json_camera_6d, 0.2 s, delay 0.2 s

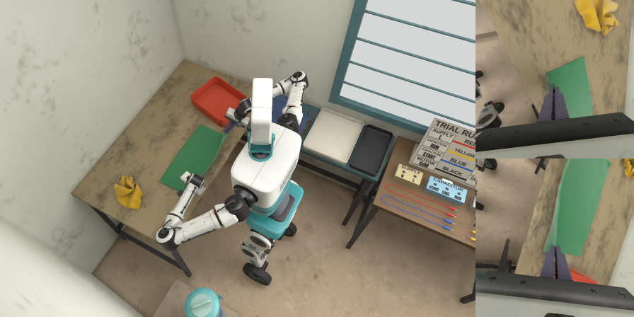R -64 -164 2084, -43 43 79, -86 -46 -22, 3. L -259 145 1905, -25 15 96, -72 -69 -8, 3. Base. Camera 2596, -4 -52 -85
{"right": {"position": [-0.064, -0.164, 2.084], "rotation": [-0.270, 0.777, -0.568, -0.862, -0.458, -0.217], "gripper": 0.003}, "left": {"position": [-0.259, 0.145, 1.905], "rotation": [-0.651, 0.704, -0.285, -0.716, -0.694, -0.078], "gripper": 0.003}, "base": [0.000, 0.000, 0.000]}

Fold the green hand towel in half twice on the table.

{"right": {"position": [-0.097, -0.195, 2.065], "rotation": [-0.287, 0.752, -0.593, -0.914, -0.401, -0.066], "gripper": 0.005}, "left": {"position": [-0.292, 0.115, 1.888], "rotation": [-0.633, 0.730, -0.256, -0.766, -0.639, 0.074], "gripper": 0.005}, "base": [0.000, 0.000, 0.000]}
